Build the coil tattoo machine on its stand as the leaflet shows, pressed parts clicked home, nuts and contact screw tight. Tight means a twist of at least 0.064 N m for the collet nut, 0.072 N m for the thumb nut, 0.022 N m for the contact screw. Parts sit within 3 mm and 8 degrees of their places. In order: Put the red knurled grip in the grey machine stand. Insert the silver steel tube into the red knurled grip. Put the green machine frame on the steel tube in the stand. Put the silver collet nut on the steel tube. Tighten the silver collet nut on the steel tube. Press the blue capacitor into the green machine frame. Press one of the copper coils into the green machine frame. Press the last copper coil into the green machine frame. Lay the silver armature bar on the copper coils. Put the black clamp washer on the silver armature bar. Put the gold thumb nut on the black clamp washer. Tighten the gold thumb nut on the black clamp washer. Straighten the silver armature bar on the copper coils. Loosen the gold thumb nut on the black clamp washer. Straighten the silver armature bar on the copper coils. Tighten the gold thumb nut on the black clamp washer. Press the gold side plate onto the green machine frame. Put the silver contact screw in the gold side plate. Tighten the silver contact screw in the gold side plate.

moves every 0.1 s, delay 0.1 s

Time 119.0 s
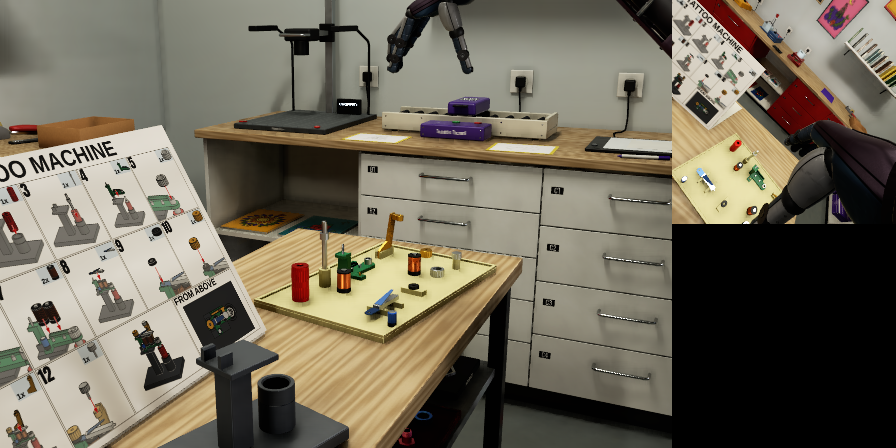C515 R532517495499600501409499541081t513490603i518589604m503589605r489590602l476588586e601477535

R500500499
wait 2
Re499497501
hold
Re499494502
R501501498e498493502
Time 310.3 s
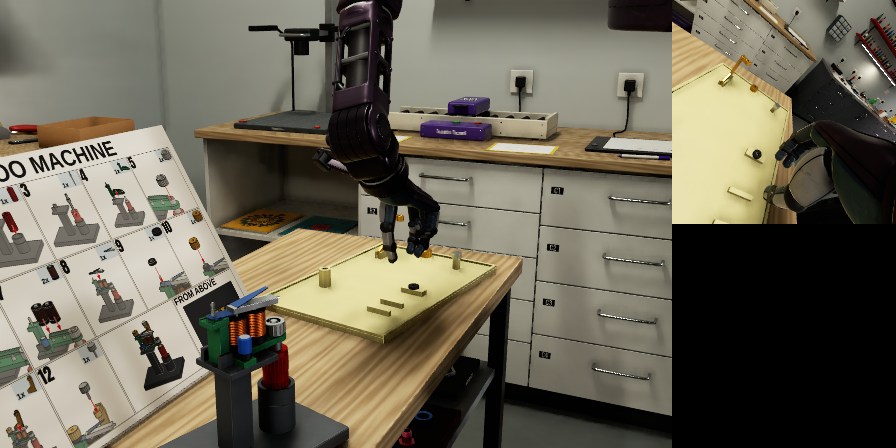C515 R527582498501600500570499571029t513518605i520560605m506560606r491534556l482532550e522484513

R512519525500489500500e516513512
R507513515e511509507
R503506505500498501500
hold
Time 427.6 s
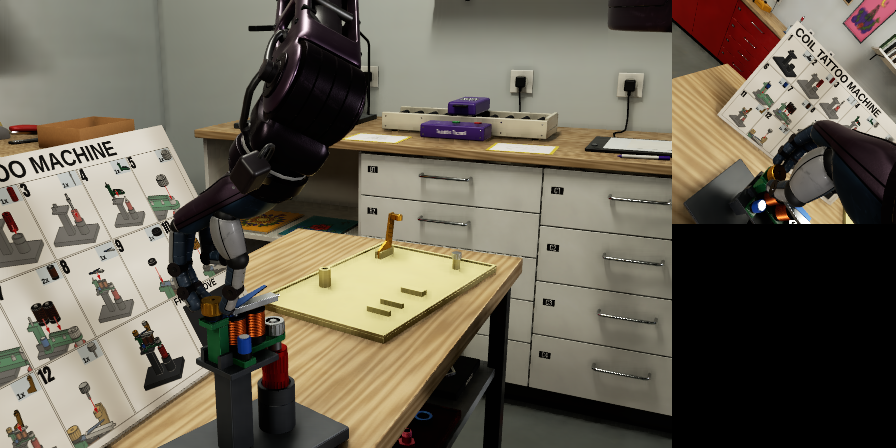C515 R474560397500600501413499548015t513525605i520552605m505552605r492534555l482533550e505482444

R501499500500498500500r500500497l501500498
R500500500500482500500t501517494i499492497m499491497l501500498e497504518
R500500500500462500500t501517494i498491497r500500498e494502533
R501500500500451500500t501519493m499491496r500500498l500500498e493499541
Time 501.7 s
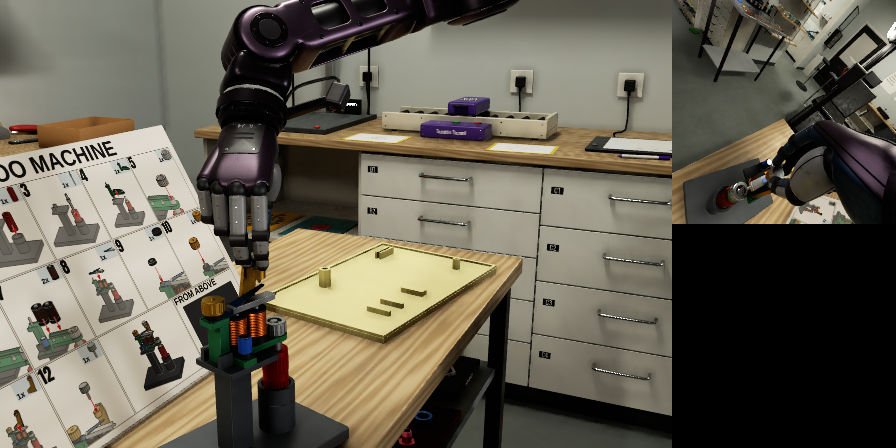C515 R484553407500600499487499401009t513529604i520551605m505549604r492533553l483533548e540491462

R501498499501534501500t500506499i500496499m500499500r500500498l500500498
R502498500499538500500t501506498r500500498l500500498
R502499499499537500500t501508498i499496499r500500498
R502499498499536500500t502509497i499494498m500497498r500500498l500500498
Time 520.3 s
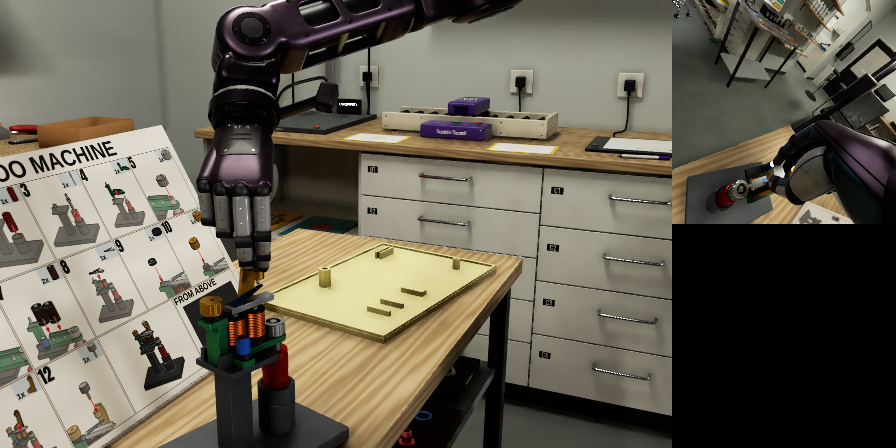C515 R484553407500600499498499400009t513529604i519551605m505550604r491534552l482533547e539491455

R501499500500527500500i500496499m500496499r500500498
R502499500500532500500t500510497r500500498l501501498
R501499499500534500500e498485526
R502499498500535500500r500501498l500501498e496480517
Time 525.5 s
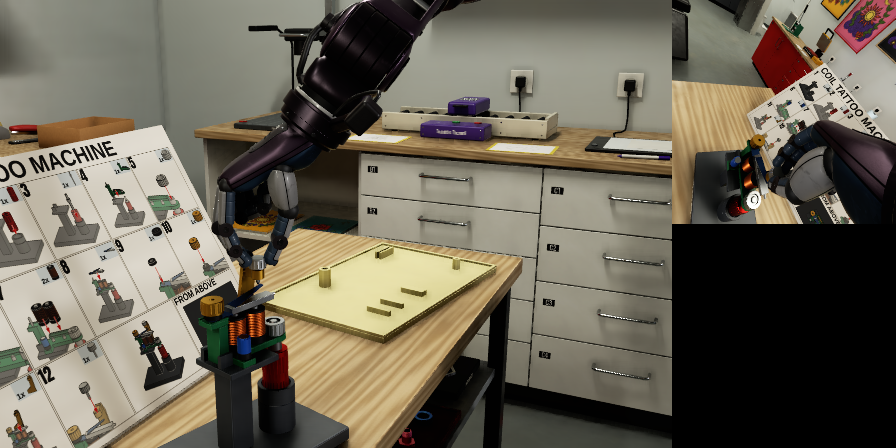C515 R483553406499600500401499512009t513528604i520550604m506550605r492535548l482534543e538487460

R501497499501492500500t500498500i500503500m500503500r500500501
R500495500500462500500t500496500i500505500m500505500
R501495501500446499500t500491500i500509501m500511500r500500502l500500501e499487536
R501497501500445499500m500509500r500499504l500499504e499485528
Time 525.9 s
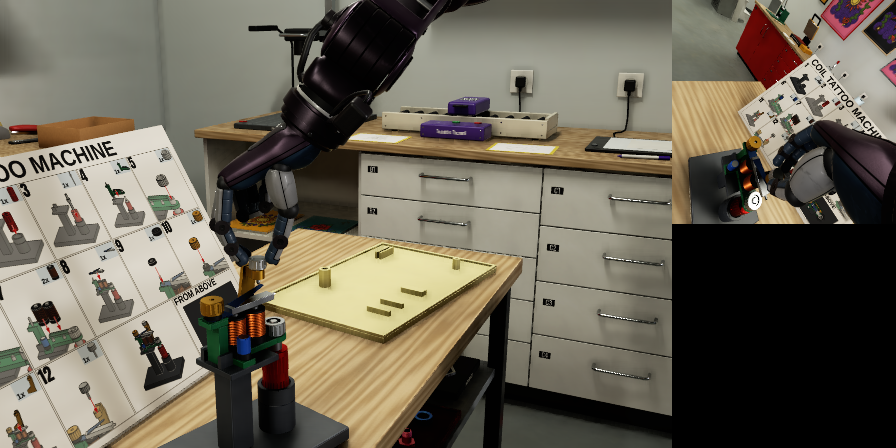C515 R483552406499600501401499490016t512525604i520554605m506554605r492535548l482534543e538484467

R501498500500450500500r500499503l500499504e498484516
R500499499499457500500i500502500
R500498498499463500500i500501500r500500502
R500499499499467500500i500501500l500500501
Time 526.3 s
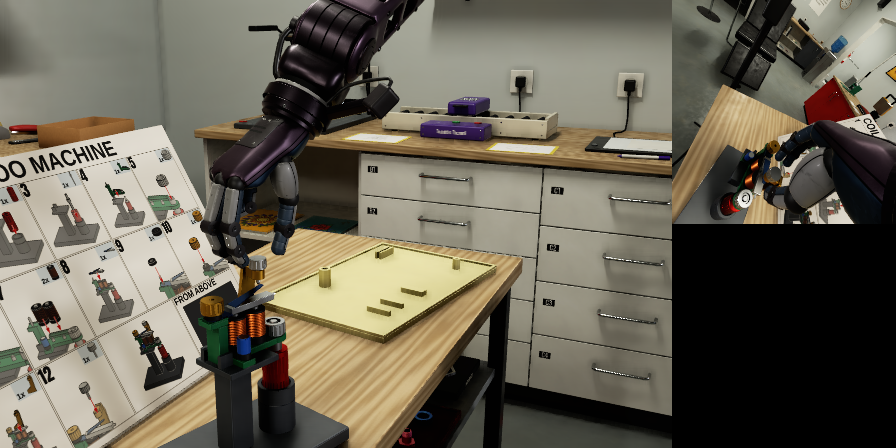C515 R484552406499600501428500430030t512518604i520560605m506562605r492534552l482533547e538481471

R500499499500467500500l500500501
R501501499500464501500r500500502l500500501
R501504499500461500500r500500502l500500502e505525469
R502505498500464500500t500507500i500493500m499493500e504516457
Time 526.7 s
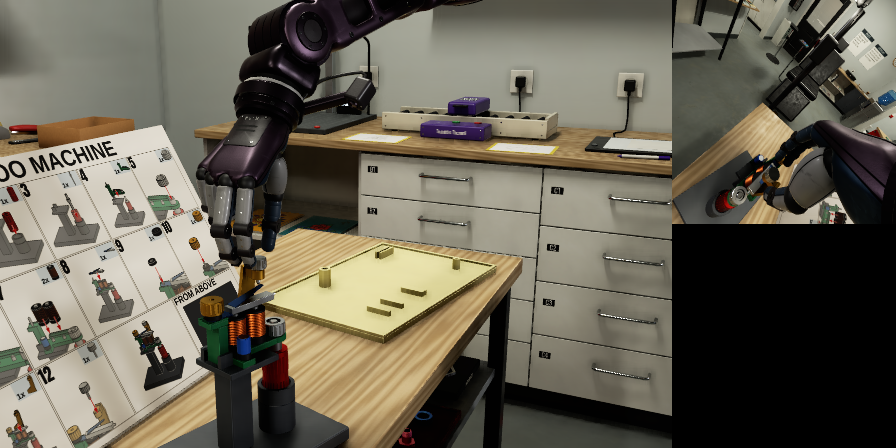C515 R483552407499600500469500405031t512517604i520561605m506562605r492534554l482533548e539490465

R504504498499477500500t500502500i500499500m499499500e502506467
Rt501507499i500497499m500497499r500500499l500500499e501500485
Rt500504500i500494500m500495500r500500501l501500500
R501499500t500503500i500495500m500495500
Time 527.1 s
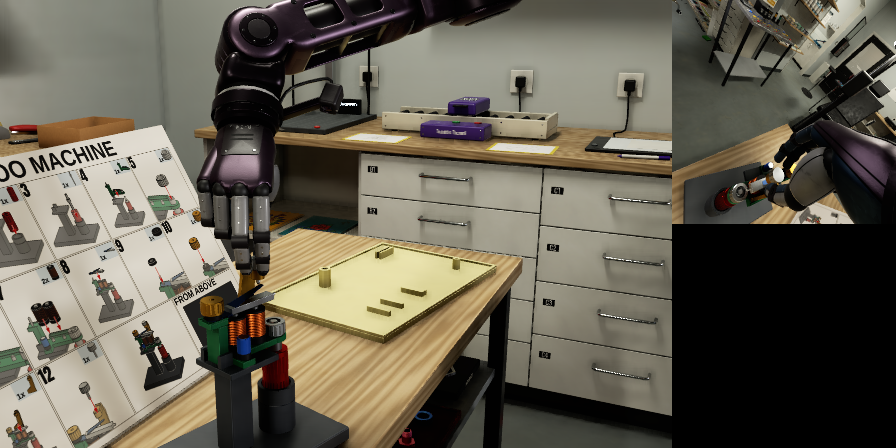C515 R484553406500600498495498400023t513522604i520557605m505558605r492534555l482533549e540491457

Rt500502500r500500501l500500501
Rt500503500i500497500m500495500
Rm500496500
Rt500503500
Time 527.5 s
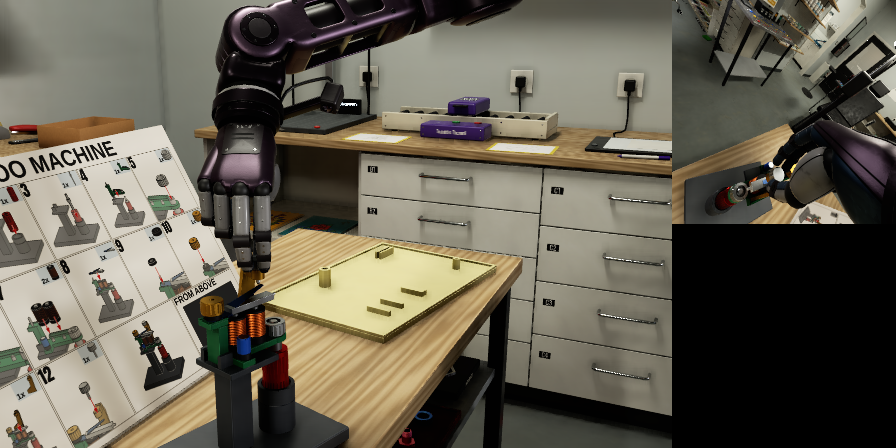C515 R484553407500600499495499400014t513525604i520552605m505552605r492534556l482533550e540491457

Rt500501499m500500499
Rt500506498i499497499m500498499r500500498l500500499
Rt501510497i499495498m500496498l501500498
R501499499501503500500r500500497
R500499500501517500500t501510497i499495498m500496498l501500498
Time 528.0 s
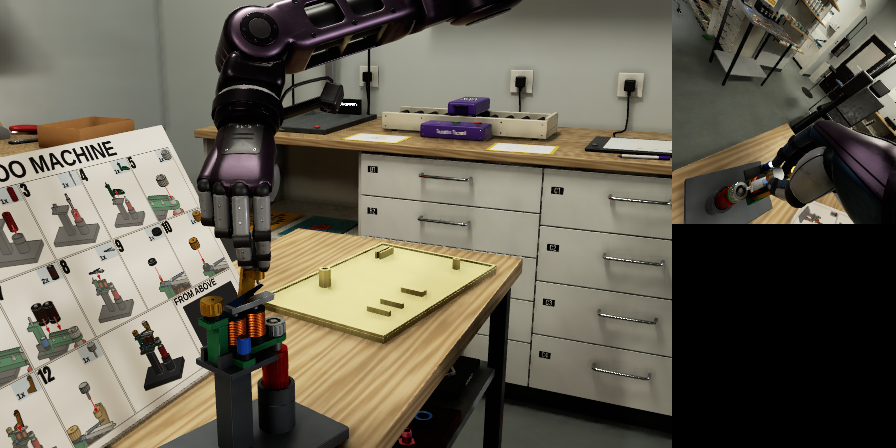C515 R484553407500600499495499400010t513527604i519549605m505550604r492534554l482533549e540491457

R500499500501531500500r500500498l500500498
R501499500500537501500r500500498l500500498
R502499500499538501500r500500498l500500498
R503499499499537500500r500500498l500500498
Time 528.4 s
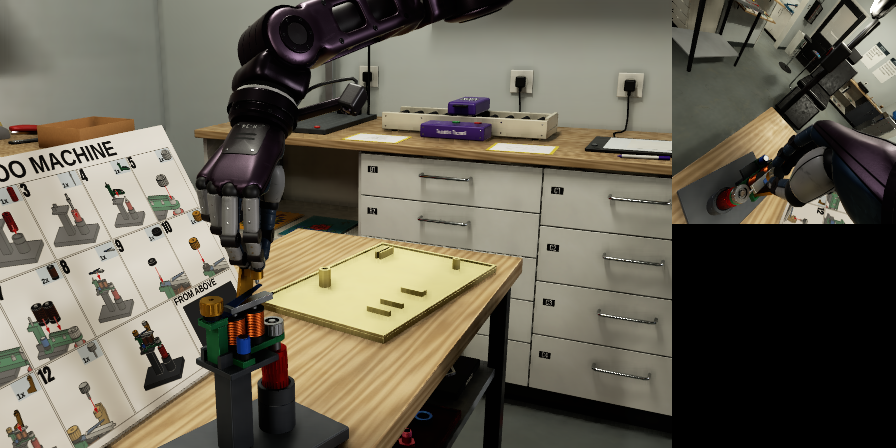C515 R483553407499600501455500411009t513528604i519550605m505550604r492534552l482533547e539489471

R503499498499537499500
R502499498499537500500r500500498l500501498
R502499498499540500500
R501498498500544501500
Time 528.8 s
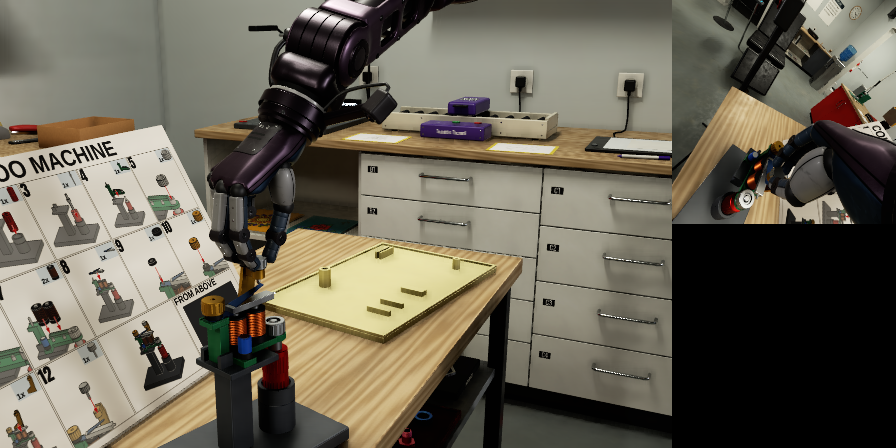C515 R484553407499600500417500444009t513528603i519550605m505550604r492534549l482534544e539486472

R501498498500548501500i500495499r500501499l500501499e499508478
R501499499500550501500e499507470
R501498499500543500500
R501498499501526500500
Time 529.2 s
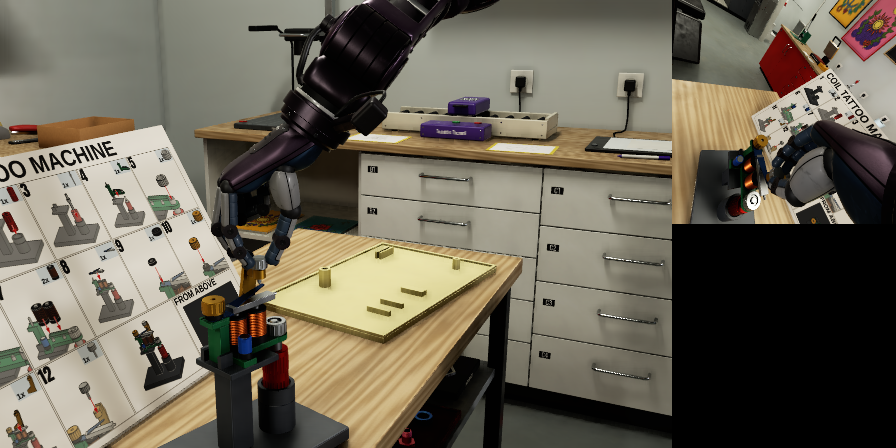C515 R483553406499600500400499506009t513528603i520549605m505550604r492534548l482535543e539489462

Rm499495498r499501499
R502499500
hold
hold
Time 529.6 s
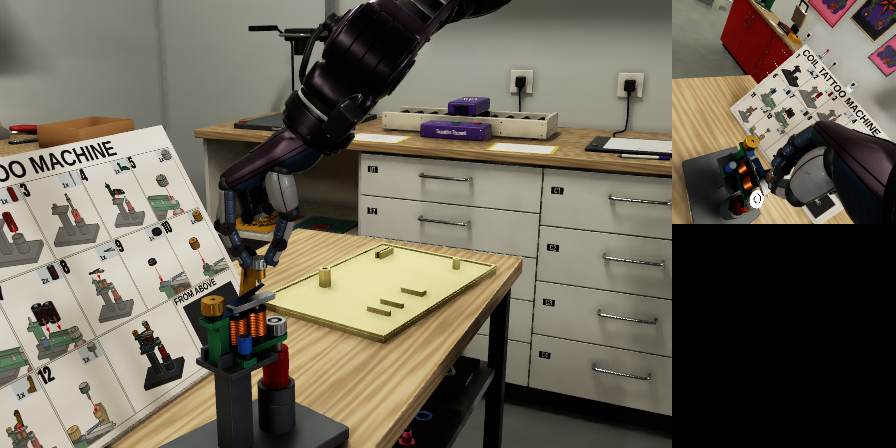C515 R483553406499600501402499520009t513528603i520549605m505549604r491535547l482535543e539490460

hold
hold
R501498499
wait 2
R501498500500503500500t501508498m500497499r500501500
R501498500500501500500t500503499i500498499m500499499
R501497499500480500500t500499500i500501500m500501500r500499500
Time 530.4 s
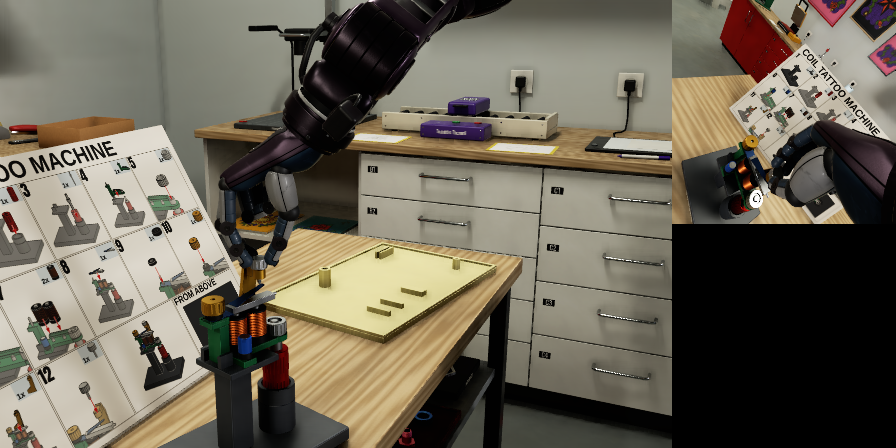C515 R483553407499600501403499522009t513528604i520549605m504549604r491536547l482535543e539490460

R500495499500456500500t500497500i500503500m500503500r500499500
R501496500500443500500t500495500i500505500m500505500e499487536
R502499501499441499500t500491500i500511500m500509500r500500502l500499501e498482526
R502499500499449499500t500493501m500508501r500499503l500498504e498484514
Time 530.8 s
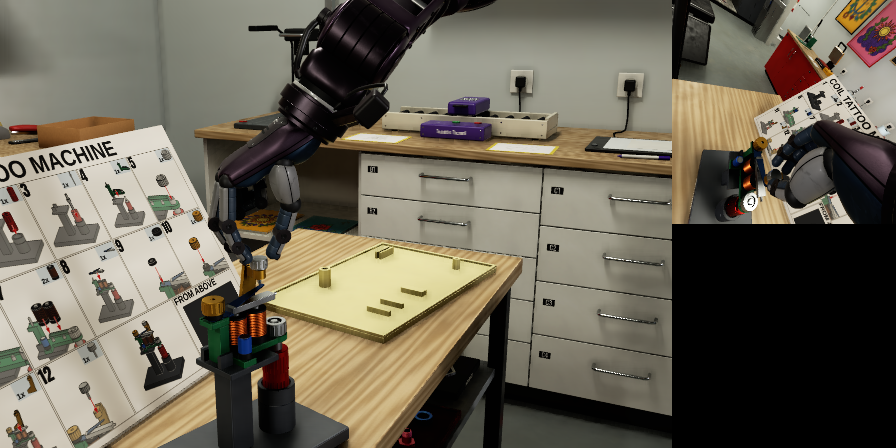C515 R484552406499600501407500464016t513524604i520552605m504553604r491535548l482535543e538485471

R500498499499458500500m501506501
R500498498499463501500m501503501r500499505
R500500498499464501500t500499500
R500502500500463500500m500501500l501500501
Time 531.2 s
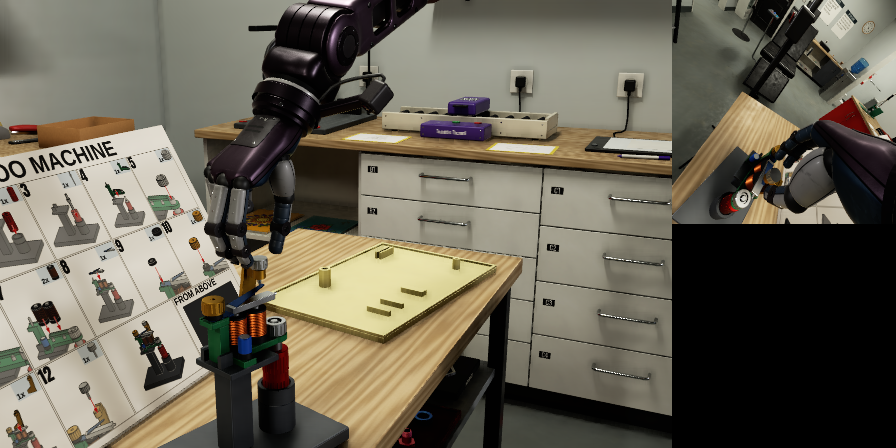C515 R484551406499600500443500418030t512518605i520561605m505560605r492533552l482533547e539486471

R500504500500461500500r500500502l501500501
R501504499499465500500t500508500i500492500m500492500l500500503
R502503498499479501500t500503500i499499500m500499500
R502500498500492501500t500501500i500499500m500499500l500500502
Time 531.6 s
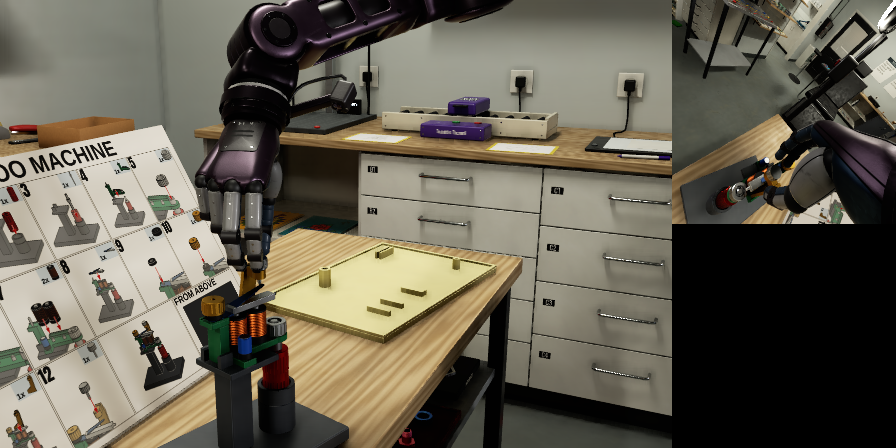C515 R484553407500600499488499401024t512521604i520557605m505557605r492533555l482533549e540491460

Rt500504500i500495500m500495500
Ri500496500m500495500
Ri500495500m500495500
Rt500504500i500496500m500496500
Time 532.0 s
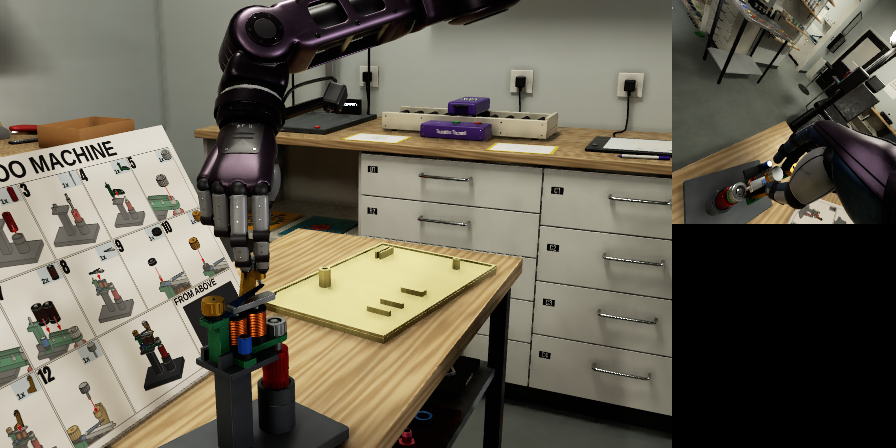C515 R484553407500600499491499400016t513525605i520554605m505553605r492533555l482533550e539491459

Rt500504499i499497499m500498499
Rt501508497i499495498m500495498r500501498l500500498
Rt501512496i499495498m500495497r500500497l501500498
R501500499500505500500t501510497
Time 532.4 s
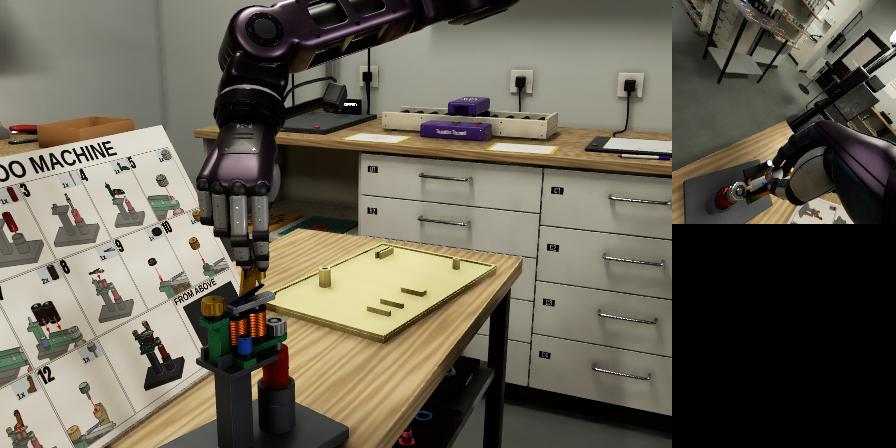C515 R484553407499600499491499400010t513528604i520551605m505550604r492534554l482533549e540491459

R500499499501521500500m500497499r500500498l501500498
R501499499501536500500i499495499r500500498e498488536
R502499499500539501500r500500498l500500498e496479530
R503500499499537500500t501510497i499494498r500500498l500500498e496478517
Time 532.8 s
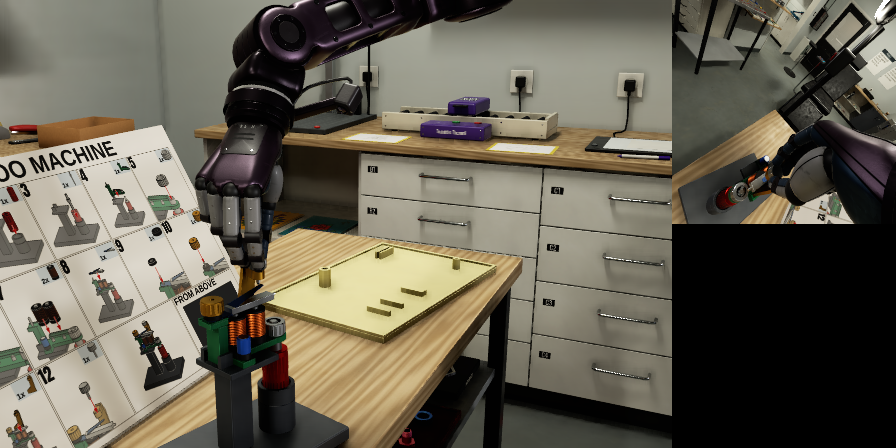C515 R483553407499600501459500409009t513529604i520551605m505549604r492534551l483533547e539487470

R502499498499536500500e497483506
R503499497499537499500t501509497i499494498r500500498l500500498e498490500
R502499497499536500500
R501499498500540500500
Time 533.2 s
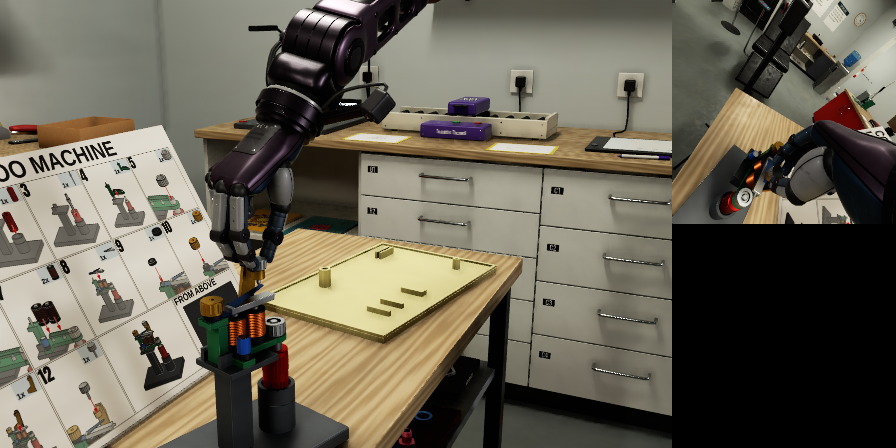C515 R484553406500600500420500440008t512529604i520551605m505549604r492533549l482533545e538483471

R500499498500545500500
R500499498500549501500e500509474
R500499498500550501500t502509497m500497499r500501499l500501499e500508467
R501499498501542500500t501505499i499497500m500498500e501506468
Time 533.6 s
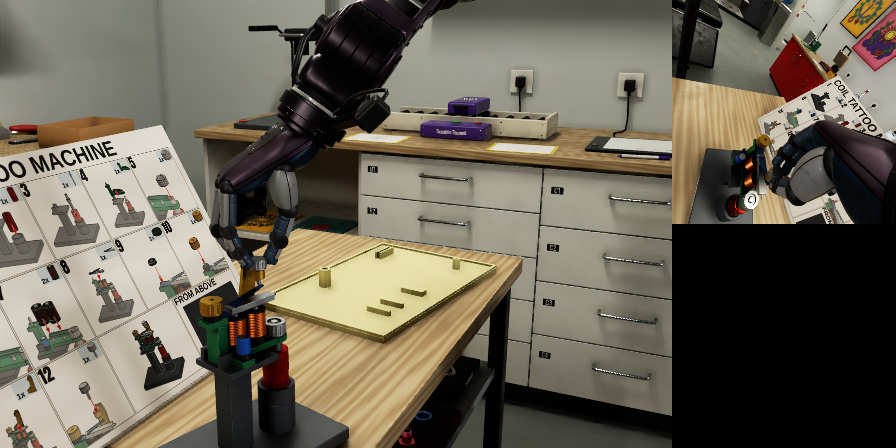C515 R483553406499600500400499497008t512529604i520550605m505549604r492533549l482533544e538486462

R501500499501526500500t501500500i500501500m500501500r500499500l500500501
R501498499501499500500t500498500i500502500m500502500r500499501l500499501
R501496499500468499500t500496500i500505500m500505500
R501495500500447499500t501491500i500509500m500510500r500500501l500500501e499488537
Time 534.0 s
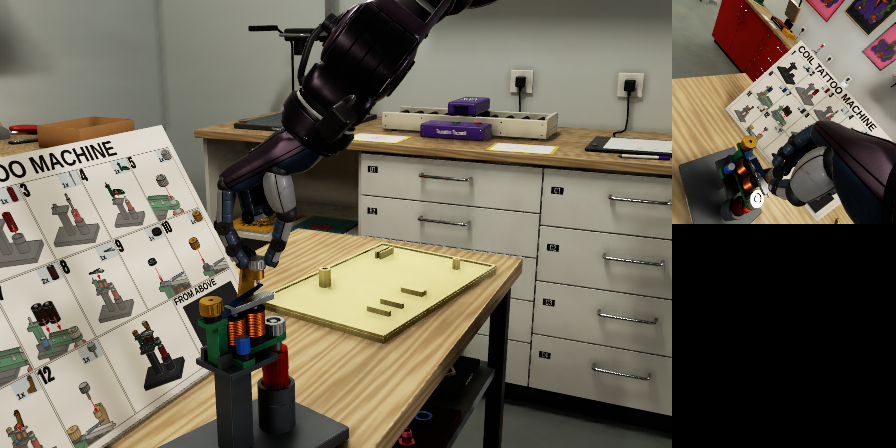C515 R483553406499600501401499516012t511526604i520552605m505551604r492533549l482533544e538486462

R502496501500440499500t501491500m500511500r500500503l501500503e499485534
R502498501500444500500t501494500m500507501e499483521
R501499500499454500500i500503500r500501504l501499502e499488510
R499498499499463500500r500501503l500500501e500498503
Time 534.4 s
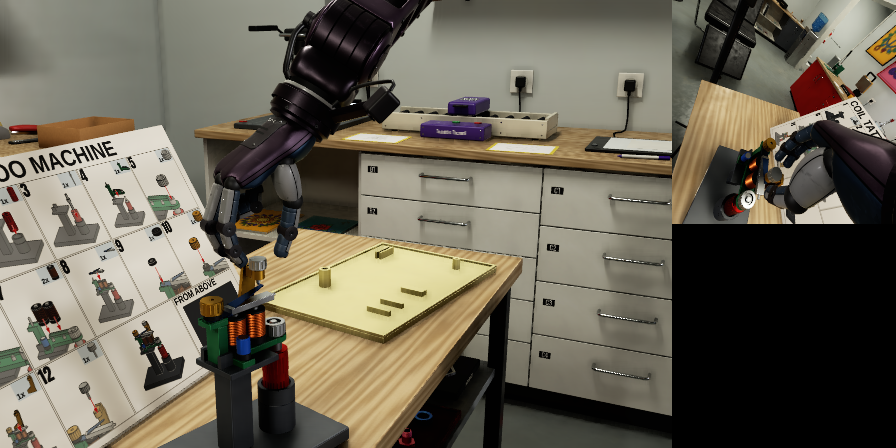C515 R484552407500600501418500442030t512518604i520560605m505561605r492533552l482533547e537480471

R500499499500467500500r500501503l500500502
R500499499500466500500r500500502
R501501499500463500500
R501503499499461500500l500500501e505528472
